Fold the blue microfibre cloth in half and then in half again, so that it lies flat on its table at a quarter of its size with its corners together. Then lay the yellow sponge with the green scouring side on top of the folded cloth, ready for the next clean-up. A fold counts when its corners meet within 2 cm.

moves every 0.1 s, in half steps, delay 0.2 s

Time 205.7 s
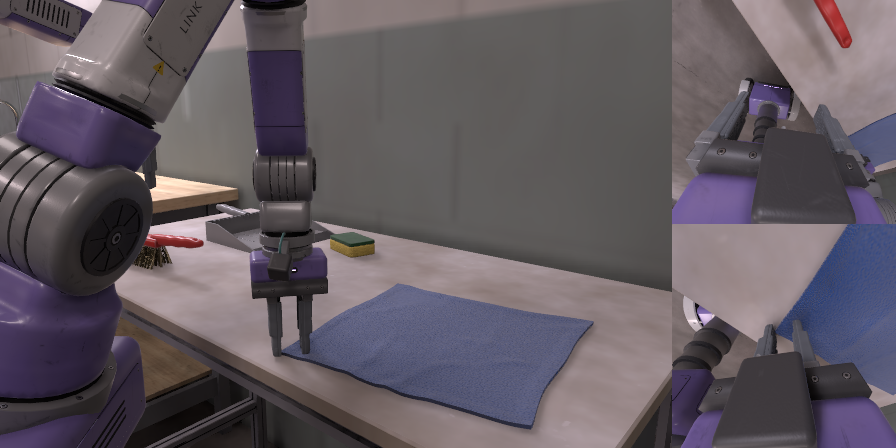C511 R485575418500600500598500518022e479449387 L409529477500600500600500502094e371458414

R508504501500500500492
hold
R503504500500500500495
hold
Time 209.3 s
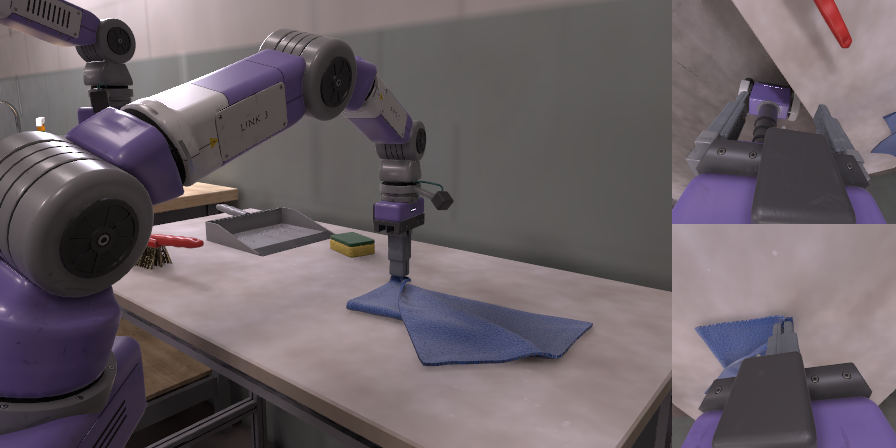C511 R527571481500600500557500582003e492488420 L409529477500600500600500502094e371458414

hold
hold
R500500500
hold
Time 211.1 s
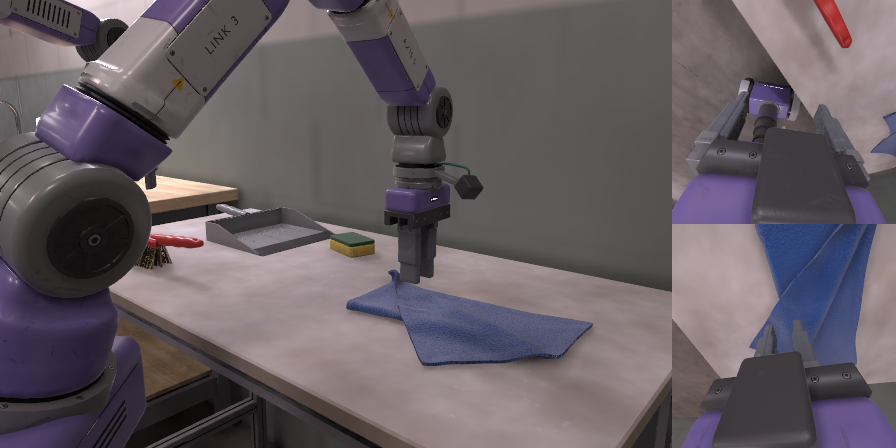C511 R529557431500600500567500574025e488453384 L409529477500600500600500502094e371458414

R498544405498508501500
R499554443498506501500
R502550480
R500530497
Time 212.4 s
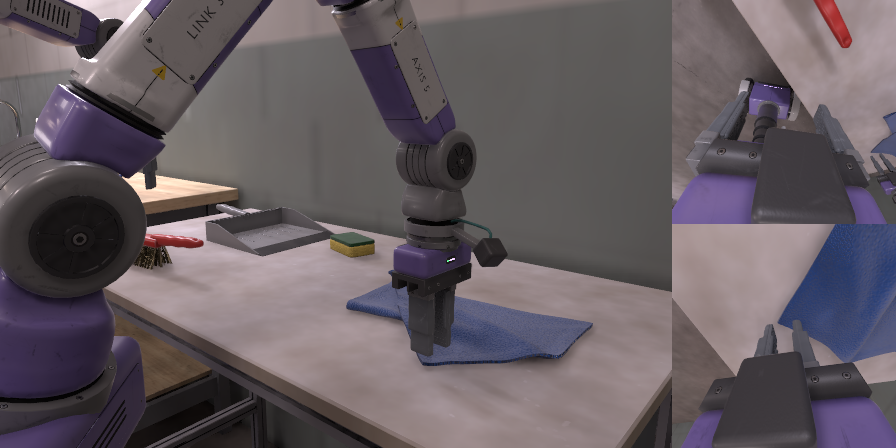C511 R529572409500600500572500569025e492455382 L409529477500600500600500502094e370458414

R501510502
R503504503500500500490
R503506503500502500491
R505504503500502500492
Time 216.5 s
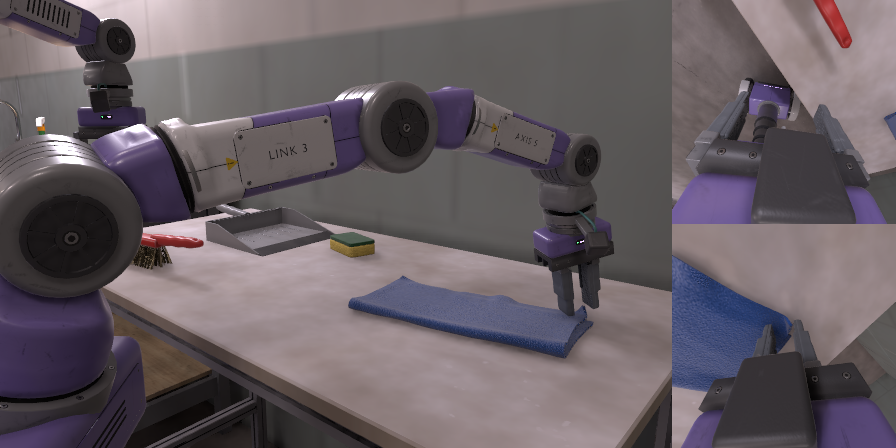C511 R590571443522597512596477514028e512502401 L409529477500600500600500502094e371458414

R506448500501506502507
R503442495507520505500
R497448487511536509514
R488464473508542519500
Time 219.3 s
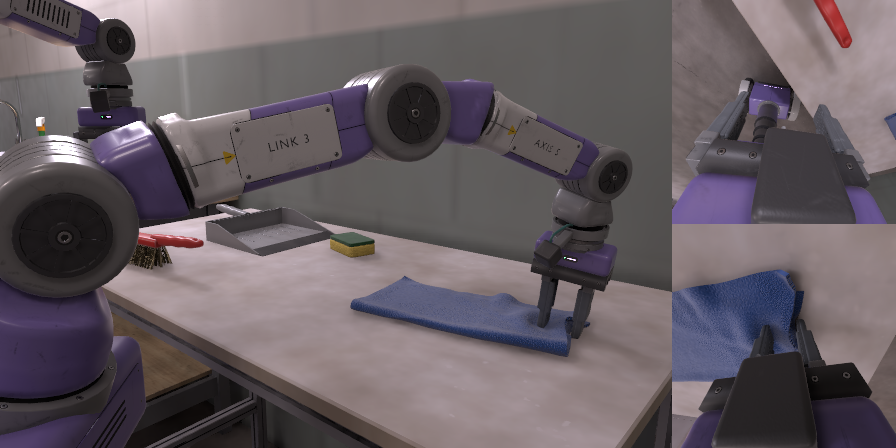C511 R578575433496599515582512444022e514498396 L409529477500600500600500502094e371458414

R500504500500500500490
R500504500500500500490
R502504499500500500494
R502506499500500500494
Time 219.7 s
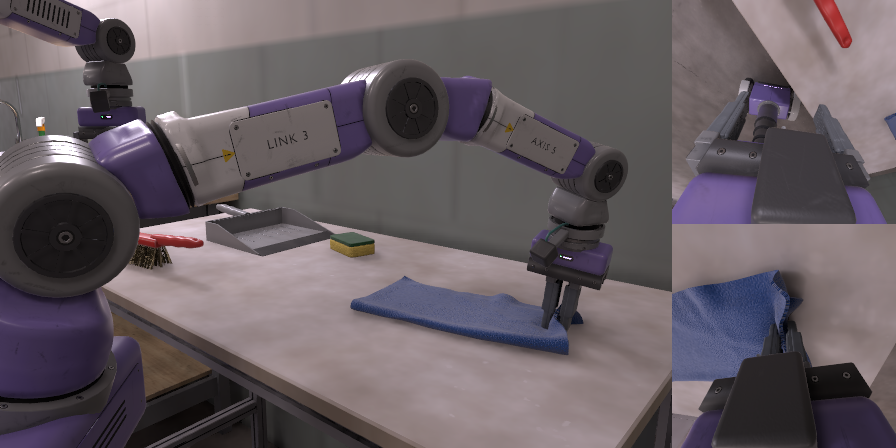C511 R578574434496599516582512444012e514497396 L409529477500600500600500502094e371458414

R502506499500500500494
hold
R500506497
hold
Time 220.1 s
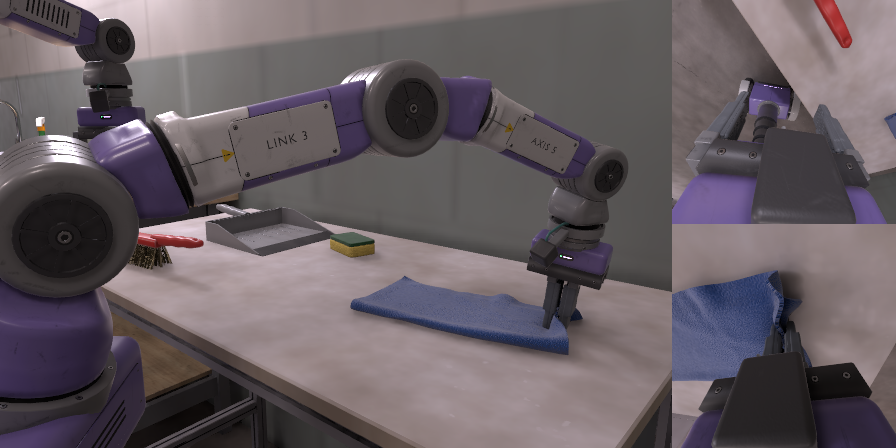C511 R578574434496599516582512444008e514498396 L409529477500600500600500502094e371458414

hold
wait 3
R497484500
R493458504496500498500
R480436514491500489500
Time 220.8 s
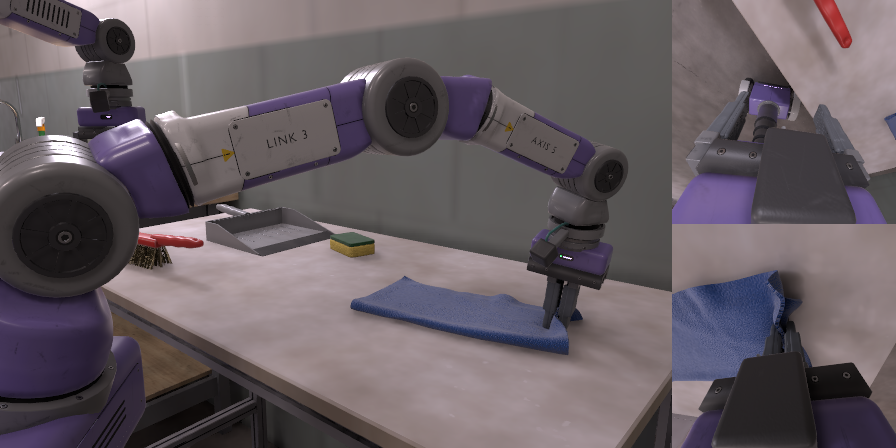C511 R578574434496599516582512444008e514496396 L409529477500600500600500502094e371458414

R465424524485502482500
R452428533479502476500
R444442536477500472500
R441458539475500474500
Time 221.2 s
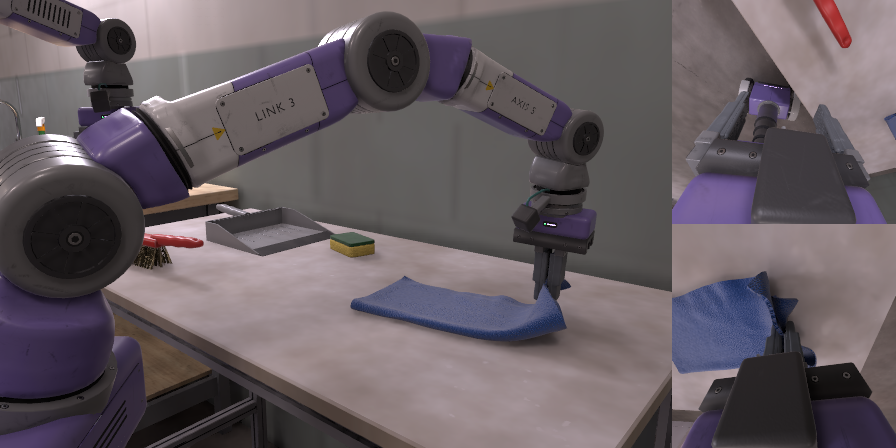C511 R572560438506600507582499442007e503478400 L409529477500600500600500502094e371458414

R440470540475502474500
R438480542477502472500
R438490542477502472500
R441498539475502474500
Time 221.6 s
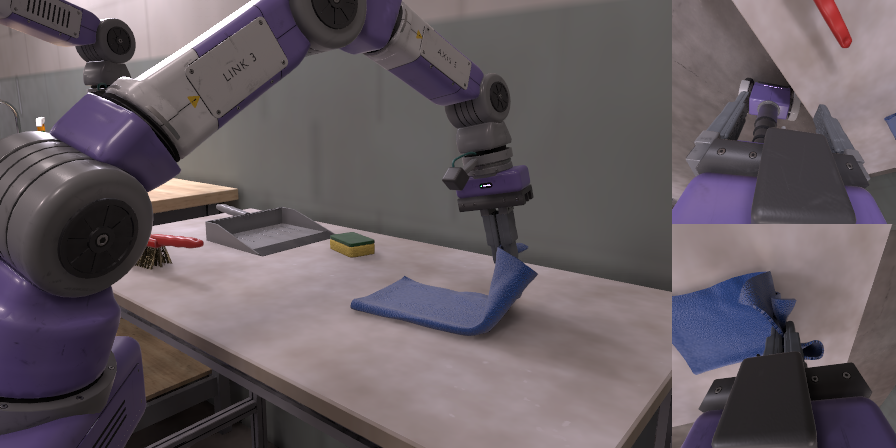C511 R559552446526596490578472444007e488468409 L409529477500600500600500502094e371458414

R443504538475502474500
R444512536477502472500
R447518537476502471500
R450524534476500471500
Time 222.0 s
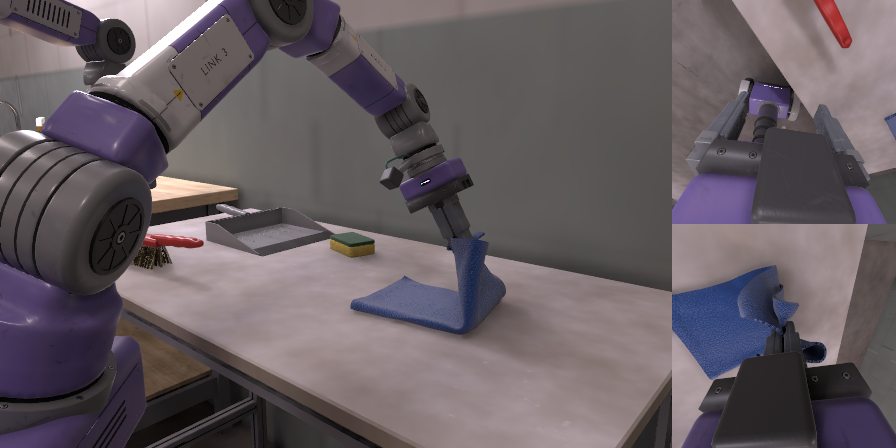C511 R546552455545585473569448451007e473470422 L409529477500600500600500502094e371458414

R455530530478500474500
R464530522483502480500
R476524515488502486500
R488514507
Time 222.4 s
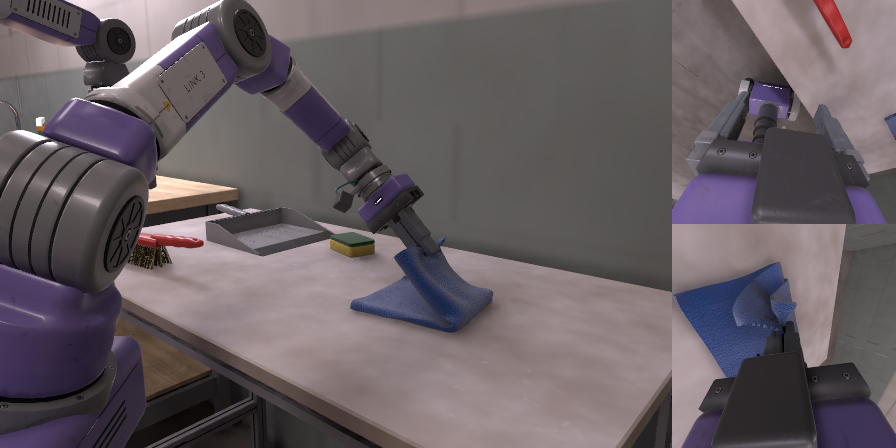C511 R535557462560569459556427461007e462482433 L409529477500600500600500502094e371458414

R497506503499500498500
hold
hold
hold
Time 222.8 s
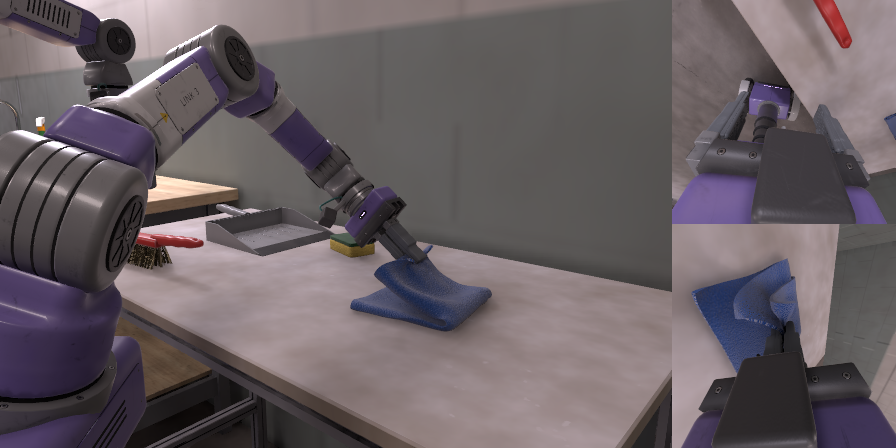C511 R533560464563564456553423463007e460485435 L409529477500600500600500502094e370458414

hold
hold
hold
hold
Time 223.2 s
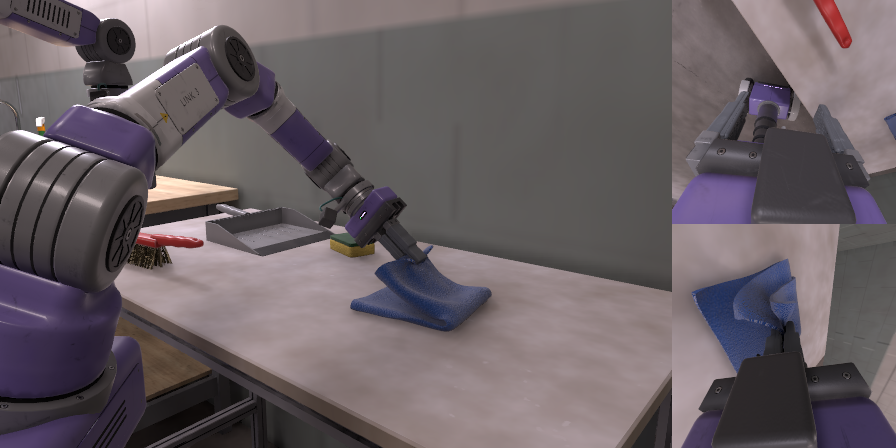C511 R533560464563564456553424463007e460485435 L409529477500600500600500502094e370458414

hold
hold
R493506504
R486514509500500500507
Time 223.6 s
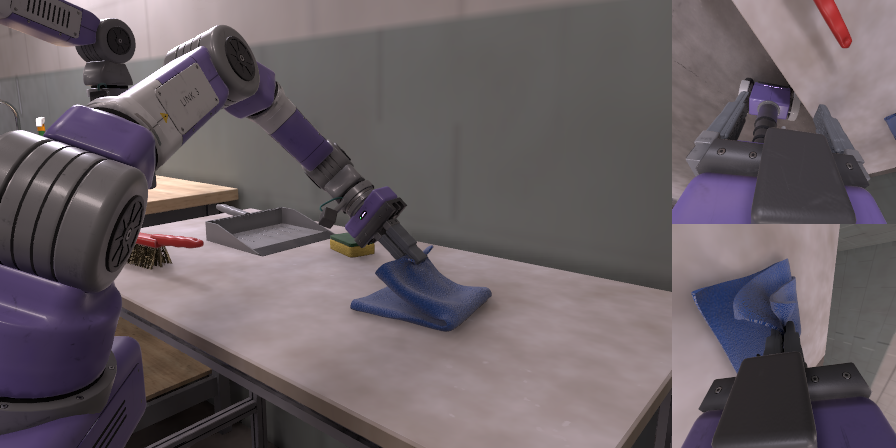C511 R533560464563564456553424463007e460485435 L409529477500600500600500502094e371458414

R488516507
R495514504499500498523
R497508503
R495502504
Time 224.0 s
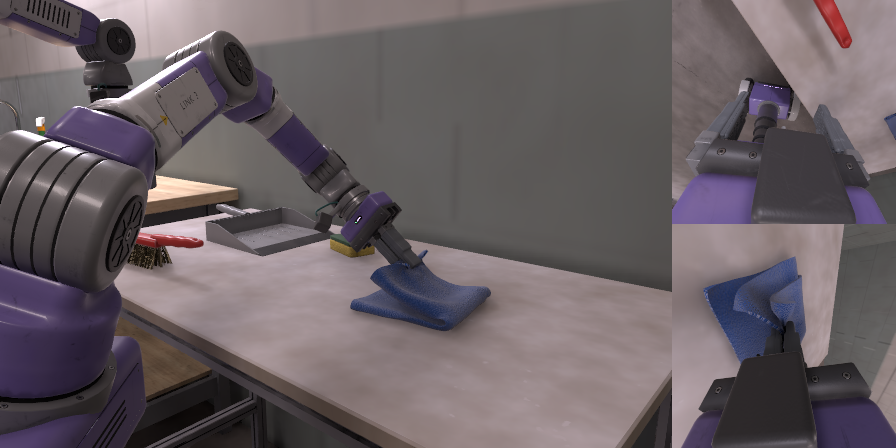C511 R531563465563564456553423463011e459487436 L409529477500600500600500502094e371458414

R482492513
R470484520501500502500
R467474523506500510500
R474466519513500518500
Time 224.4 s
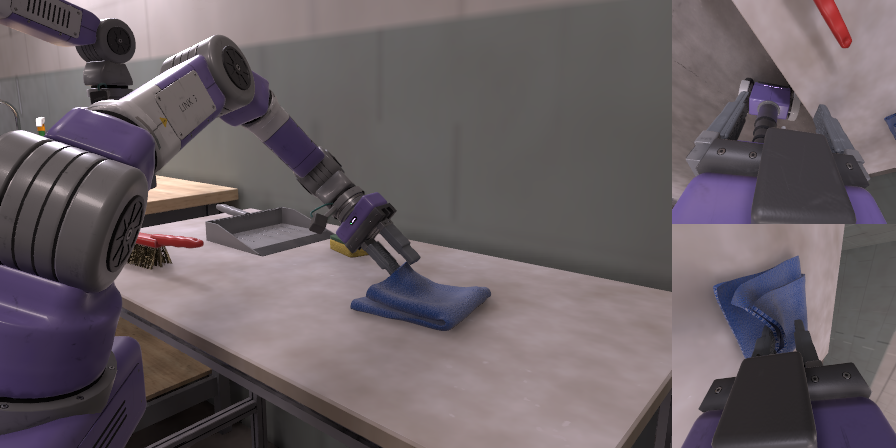C511 R527561467563564456553423463030e457487437 L409529477500600500600500502094e371458414

R483460511515500521500
R490458506515500524500
R493460504514500522500
R497466503513500518500
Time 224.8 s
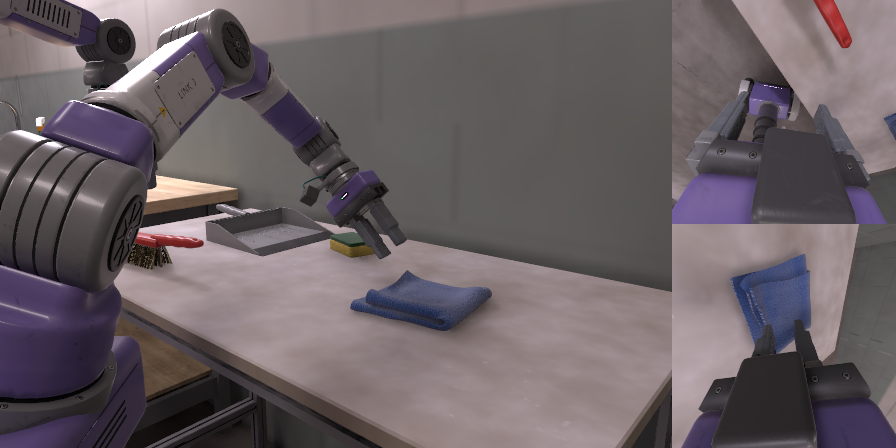C511 R523553471552578464564437456030e461477431 L409529477500600500600500502094e371458414

R498480501508500509500
R498494501503500503500
R498500501
hold
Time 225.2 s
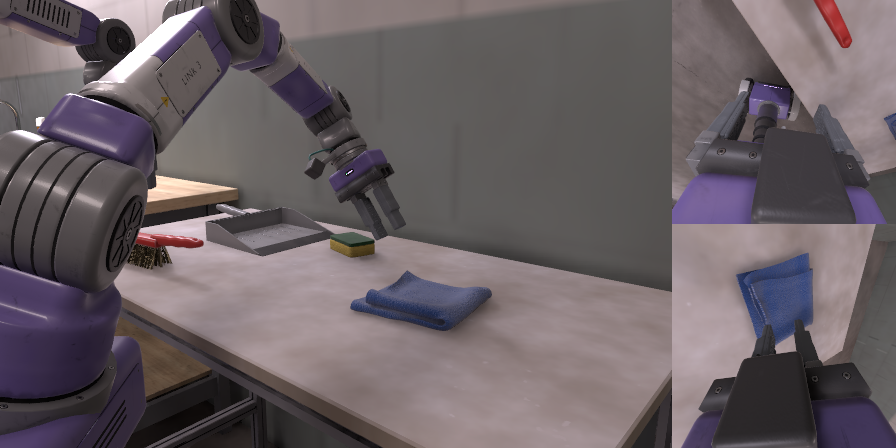C511 R522548471545584469569445452030e463472427 L409529477500600500600500502094e371458414

R503500500501502502500
R507504505507510505500
R512510511512520508500
R520516517519532513500
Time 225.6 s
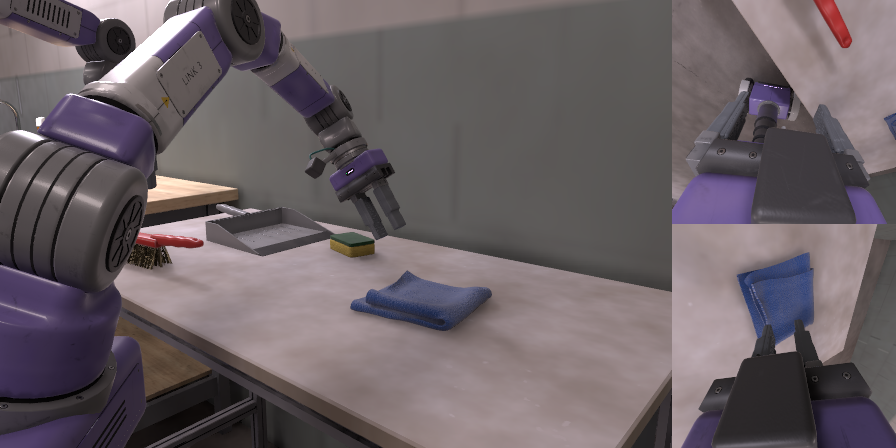C511 R523548471543585470568448449030e465473427 L409529477500600500600500502094e371458414

R524518519524538516500
R525520518527540517500
R524520519527540517500
R521524519527540517500
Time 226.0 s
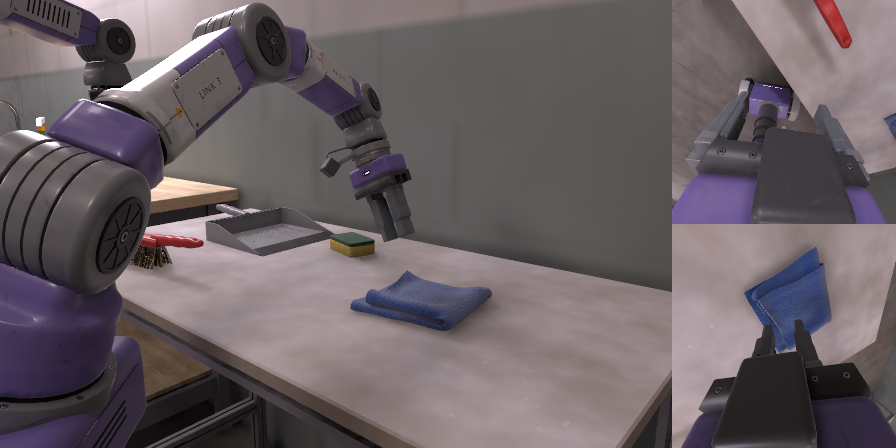C511 R528552475525594476556465424030e474481428 L409529477500600500600500502094e370458414

R517528517527540517497
R513530512527540517500
R509534508527538517500
R504534502519528513500
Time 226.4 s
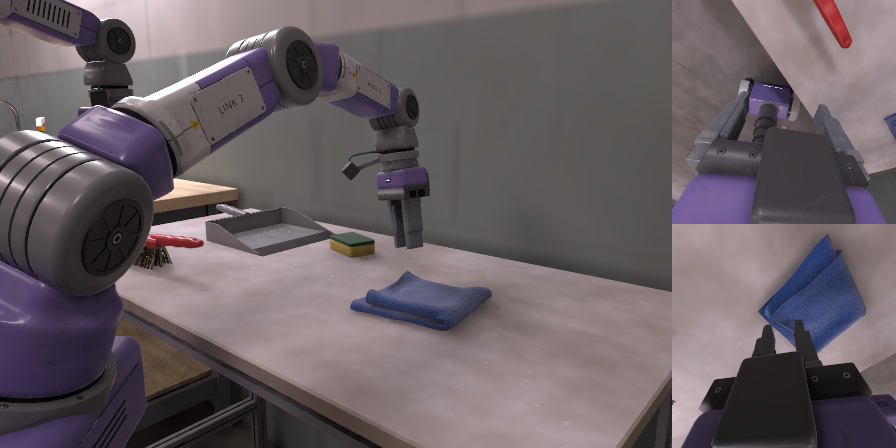C511 R532558479507599490532489406027e483486426 L409529477500600500600500502094e370458414

R500530500511516507500
R500518500
R500504500503502500500
hold
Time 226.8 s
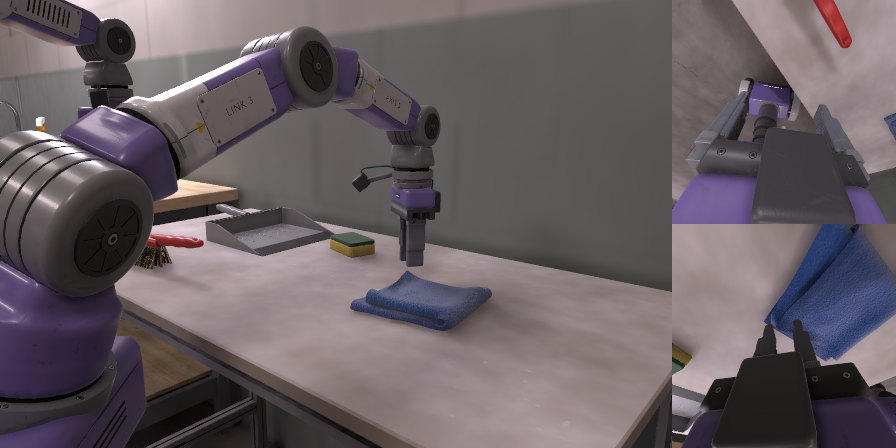C511 R532564479500600500518500402027e486486424 L409529477500600500600500502094e371458414

hold
R495512504
R494524505
R495528504
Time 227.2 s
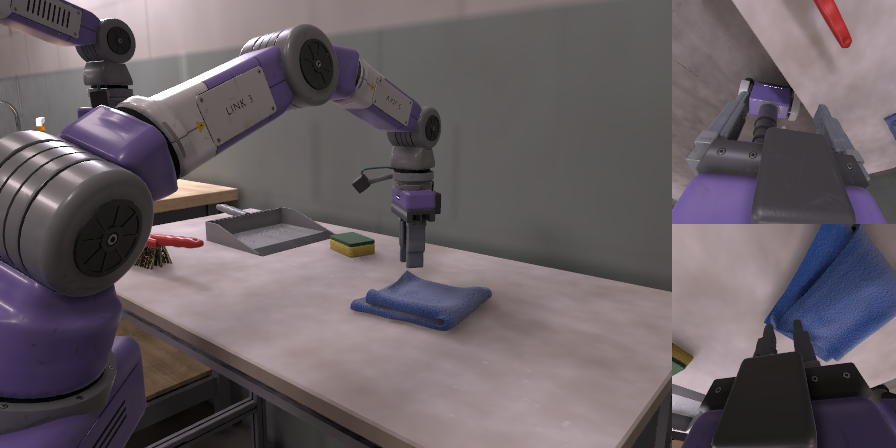C511 R532565479500600500518500402027e486486424 L409529477500600500600500502094e371458414

R498526501
R500520500
R502516499500500500491
R500508497
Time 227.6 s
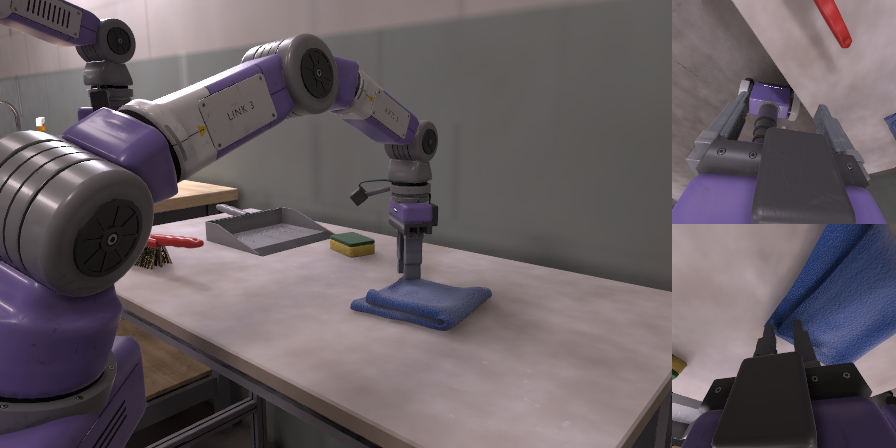C511 R531571480500600500518500402027e486488425 L409529477500600500600500502094e371458414

R500502494500500500490
R502500493
R502500493500500500491
R502502493500500500491
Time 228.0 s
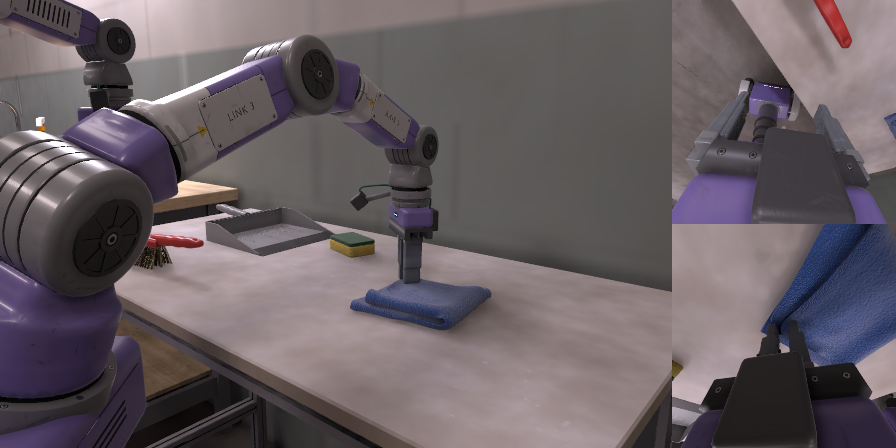C511 R532572479500600500518500402017e486488425 L409529477500600500600500502094e371458414

R500500494500500500495
R500488494
R500478497
R500484500
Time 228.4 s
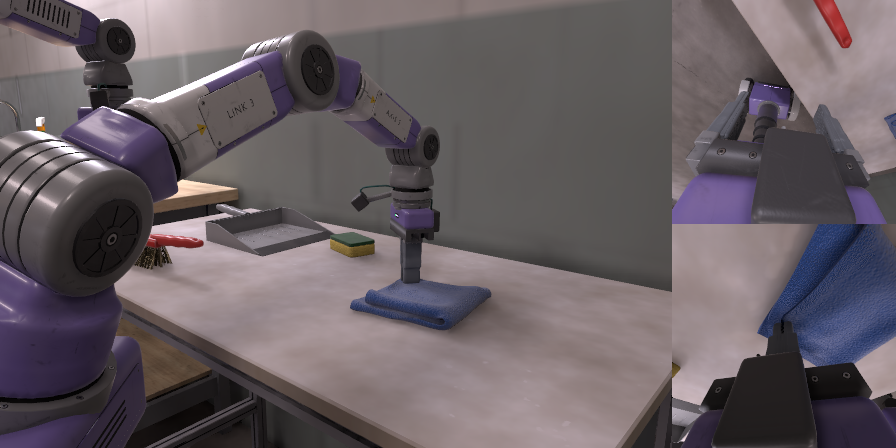C511 R532571478500600500518500402002e486486424 L409529477500600500600500502094e371458414

hold
hold
hold
R497502513
R497504521500500500510
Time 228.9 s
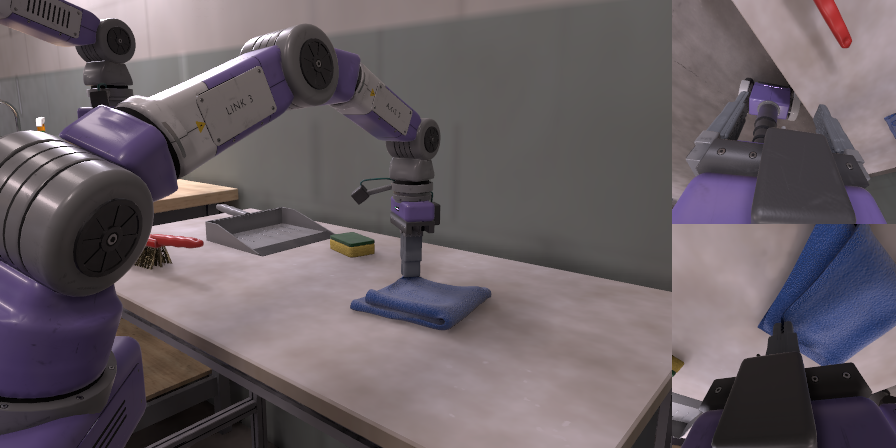C511 R532569478500600500518500402002e486485423 L409529477500600500600500502094e371458414

R497510518500500500508
R497512513500500500520
hold
R500502500
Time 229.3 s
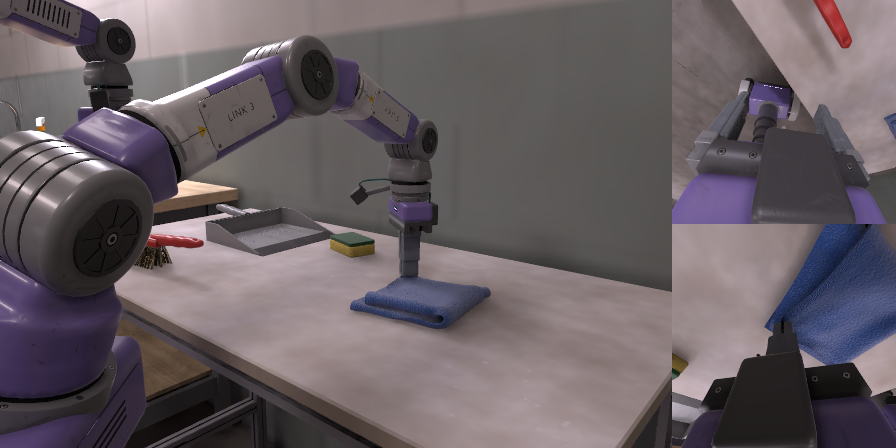C511 R531570481500600500518500402003e486490426 L409529477500600500600500502094e370458414

hold
R501500502
R499502511
R495504522
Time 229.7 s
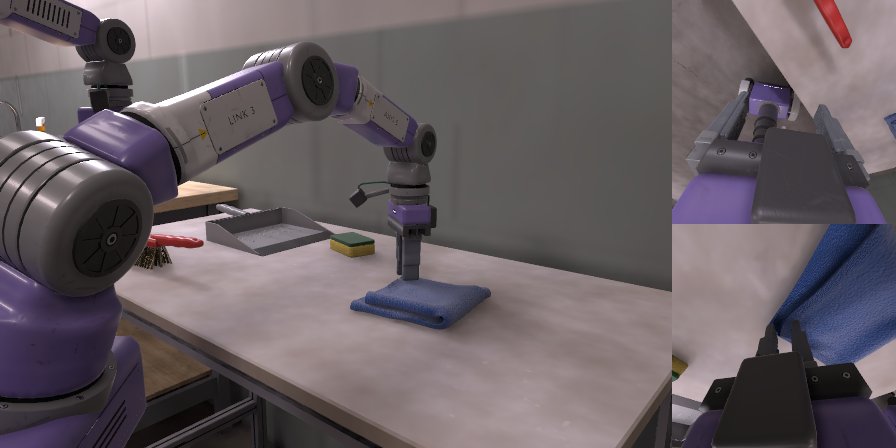C511 R531571481500600500518500402022e486490426 L409529477500600500600500502094e371458414

R493504532
R492500538502500499500
R492488543508500494500
R492472546514500491500
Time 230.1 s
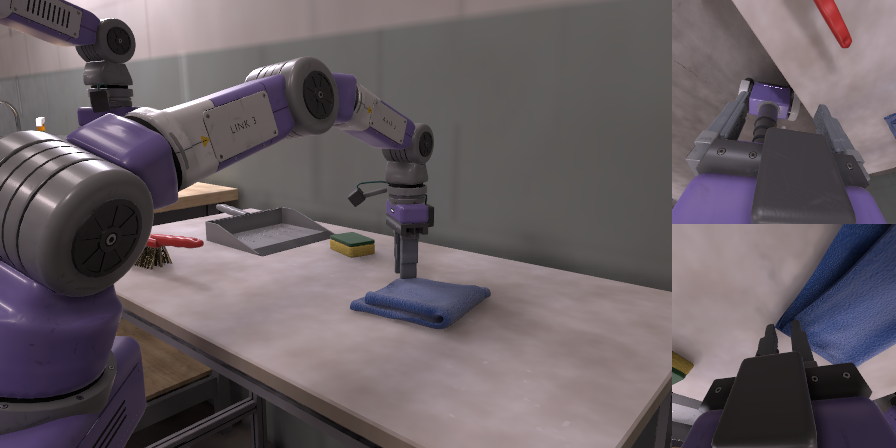C511 R530571487500600500518500402022e486498429 L409529477500600500600500502094e371458414

R491454542514500491500
R494450534512500493500
R497468518
R501490504
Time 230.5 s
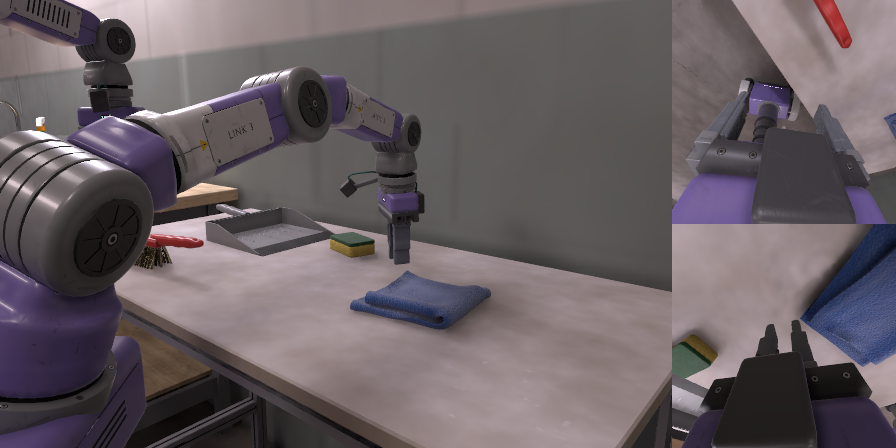C511 R528564496506599509518508402022e483495429 L409529477500600500600500502094e371458414

hold
hold
R496498511508510506507
R492494522514522514518
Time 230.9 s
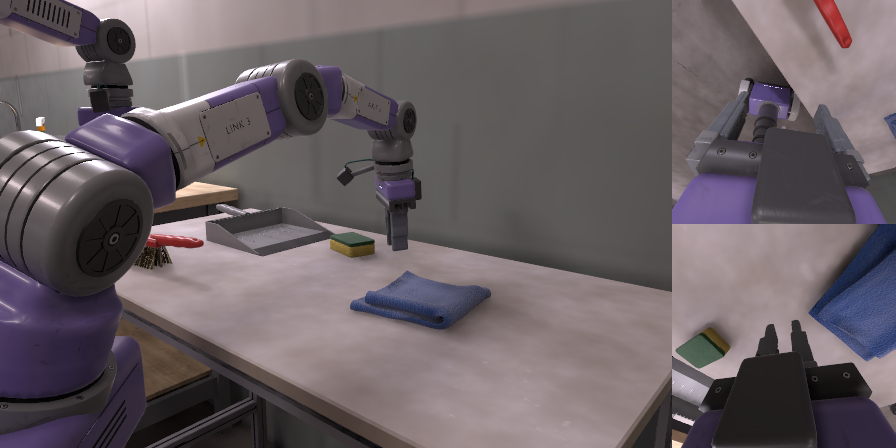C511 R528561498507599511518509402022e483495429 L409529477500600500600500502094e371458414

R490492532520532520500
R487494537523538525523
R488492542525542526500
R488492542524542529512
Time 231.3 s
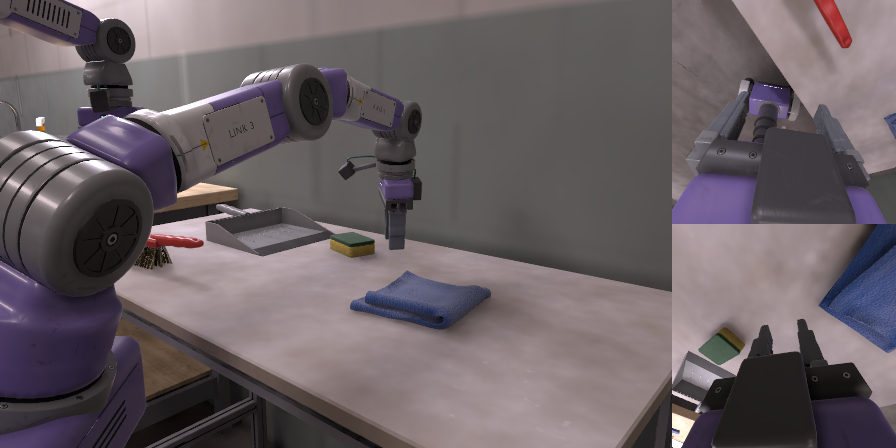C511 R526560503498598522498522402047e485497428 L409529477500600500600500502094e370458414

R486492543523542530500
R488492542521542532512
R485492541520542533500
R487494540517542533512
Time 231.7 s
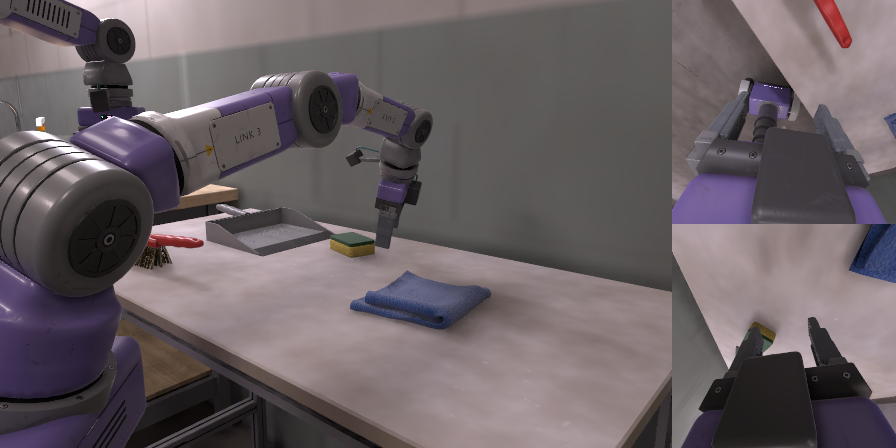C511 R523558512487590541461533414072e488498427 L409529477500600500600500502094e370458414

R487494540516540534500
R485496541516540534505
R486498543517542533500
R485500541520544530500
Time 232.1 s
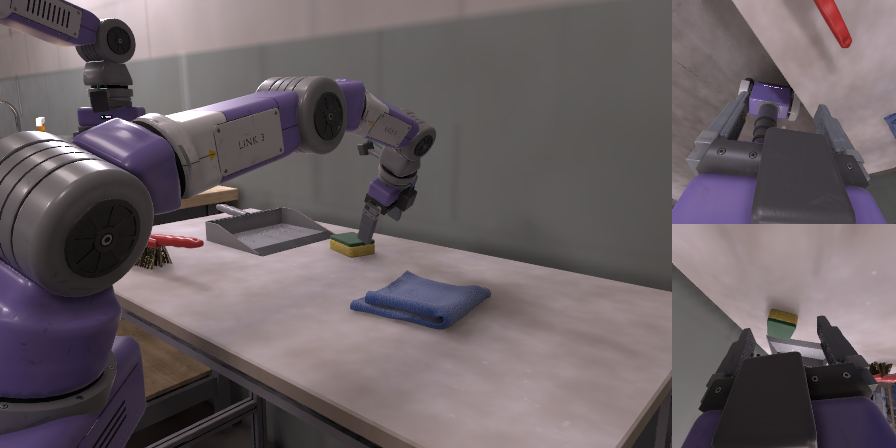C511 R520557521481580557428529436094e489499427 L409529477500600500600500502094e370458414

R484504540520544530500
R483510538519540529500
R483518533513528518500
R486520527506516508500
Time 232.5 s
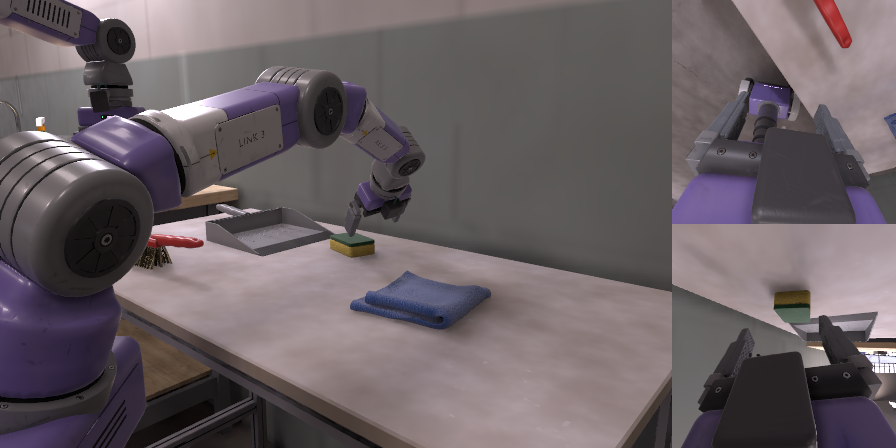C511 R517557530485566574407515468094e489496426 L409529477500600500600500502094e371458414

R490512516503506503500
hold
hold
R500500500
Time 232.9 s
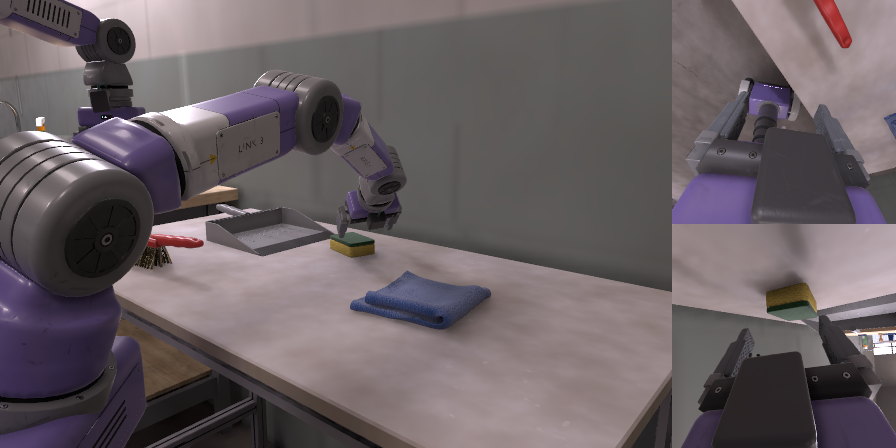C511 R514561535489562578403510479094e488498427 L409529477500600500600500502094e371458414

R498502501
R495514507
R492526515
R487534519
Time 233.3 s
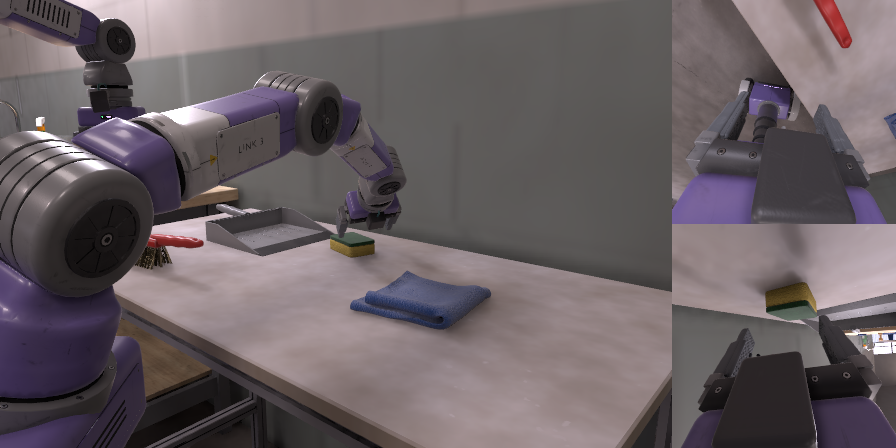C511 R514561535489561578403510479094e487499428 L409529477500600500600500502094e371458414

R485534520
R487530519
R492524515
R496514508
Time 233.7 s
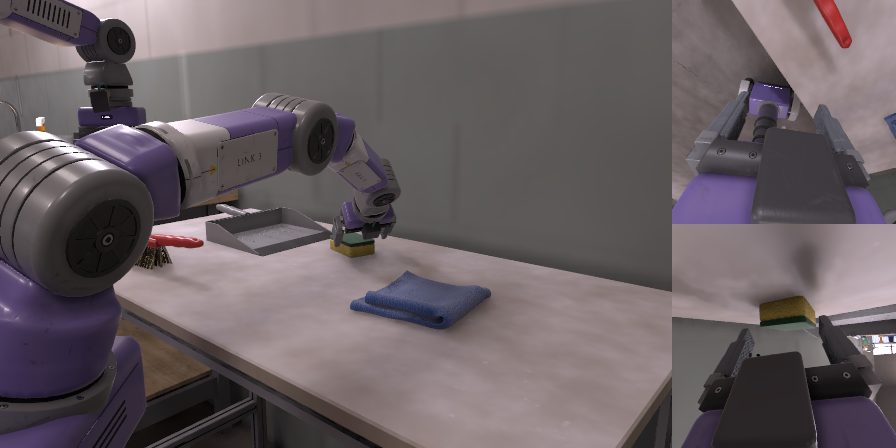C511 R511568540489562578403510478094e485508431 L409529477500600500600500502094e371458414

hold
hold
R500500500500500500460
R500500500500500500460
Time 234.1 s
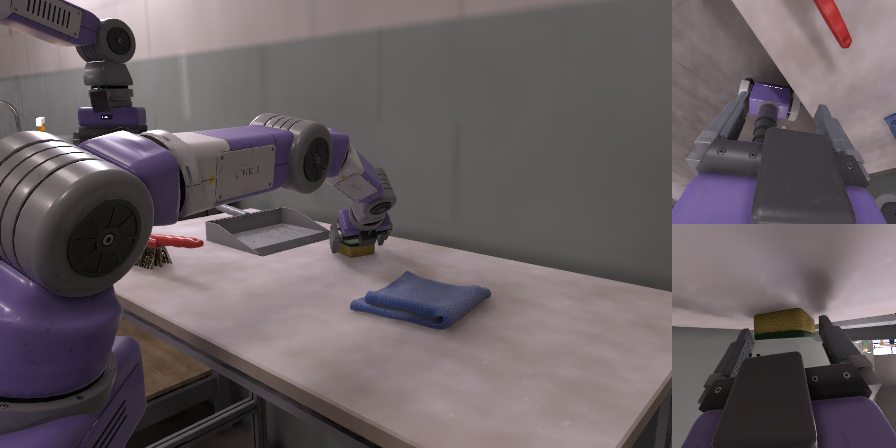C511 R510571541489562578403510478094e484511432 L409529477500600500600500502094e370458414

R500500500500500500460
hold
R500500500500500500472
hold
R500502500500500500497
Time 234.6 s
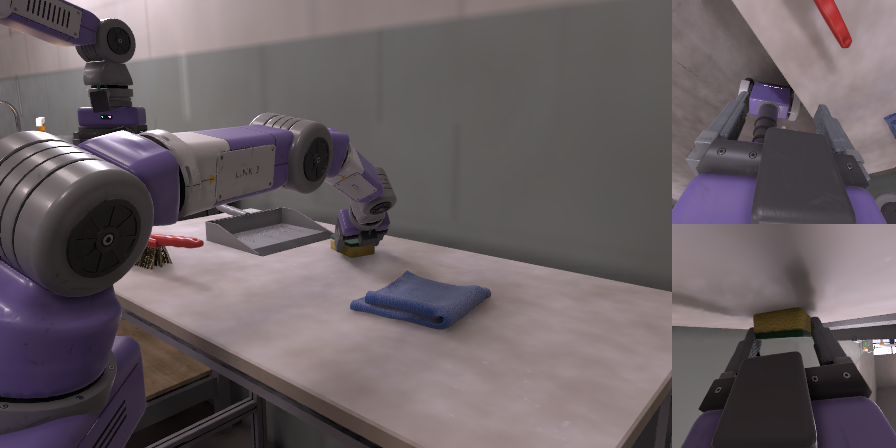C511 R510571541489561578403510478059e484511432 L409529477500600500600500502094e371458414

hold
hold
hold
R502476496
R504448489
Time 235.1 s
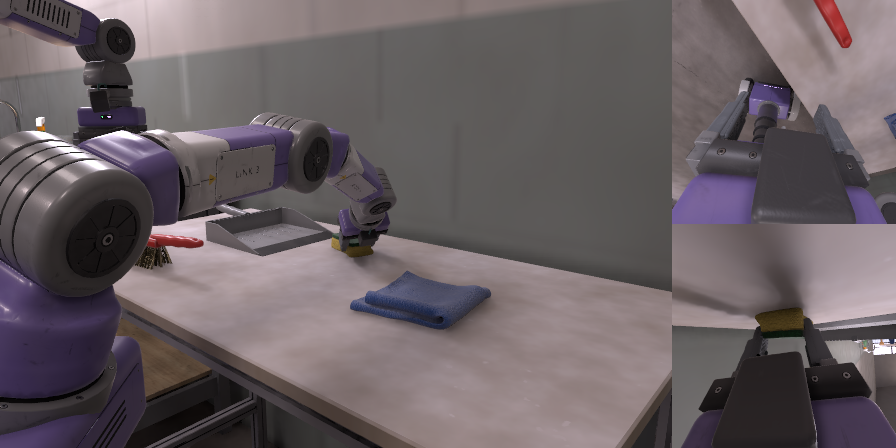C511 R510571541489561578403510478052e484511432 L409529477500600500600500502094e371458414

R510424468500496500500
R519420445500490500500
R522446439500490500500
R512482464500494500500
